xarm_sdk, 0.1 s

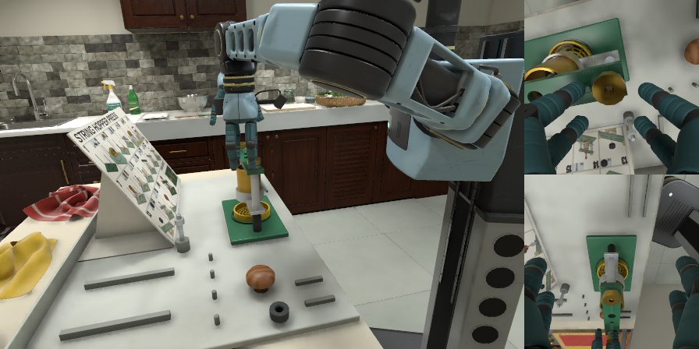R 527 -70 241, -10 24 -97, -92 -38 0, 112, tips 18 -66 131, 19 66 131, -19 66 131, -19 -66 131. L 449 170 198, 0 0 -100, -17 99 0, 47, tips 18 31 131, 19 -31 131, -19 -31 131, -19 31 131. Base. Camera 295 754 377, 19 -92 -34, -98 -18 -4
right.set_servo_cartesian([527.5, -70.4, 240.8, -179.9, 15.0, -67.4])
right.set_gripper_position(850)
right.move_thumb(18.1, -66.3, 131.1)
right.move_index(18.6, 65.9, 131.0)
right.move_middle(-18.6, 66.0, 130.9)
right.move_ring(-18.6, -66.0, 130.8)
left.set_servo_cartesian([449.2, 170.3, 197.8, -179.9, -0.2, -170.5])
left.set_gripper_position(355)
left.move_thumb(18.4, 31.4, 131.0)
left.move_index(18.6, -31.5, 130.9)
left.move_middle(-18.6, -30.8, 131.1)
left.move_ring(-18.6, 30.7, 131.2)
base.move(0.0, 0.0, 0.0)

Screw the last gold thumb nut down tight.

right.set_servo_cartesian([527.6, -70.3, 240.7, -179.9, 15.0, -67.4])
right.move_thumb(18.1, -66.2, 131.1)
right.move_index(18.6, 65.8, 131.0)
right.move_middle(-18.6, 65.6, 131.0)
right.move_ring(-18.6, -65.6, 130.9)
left.set_servo_cartesian([449.5, 171.3, 197.0, -179.8, -0.2, -167.8])
left.set_gripper_position(352)
left.move_thumb(18.4, 31.2, 131.0)
left.move_index(18.6, -31.1, 130.9)
left.move_middle(-18.6, -30.4, 131.0)
left.move_ring(-18.6, 31.0, 131.2)
